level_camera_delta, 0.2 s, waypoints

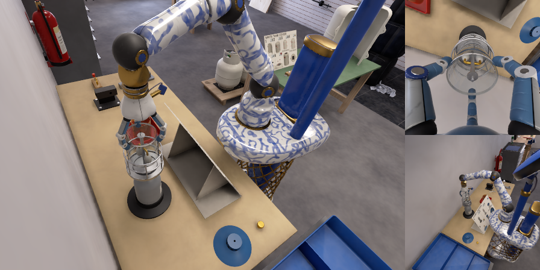R -129 471 446, 0 100 0, 40 0 -91, 86, tips 0 -50 146, 43 24 146, -47 26 146. Base. Camera 839, 7 71 70, 99 -10 0

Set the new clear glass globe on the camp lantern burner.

R501511500500500499485t500513498i484490497m517489498 B500499500
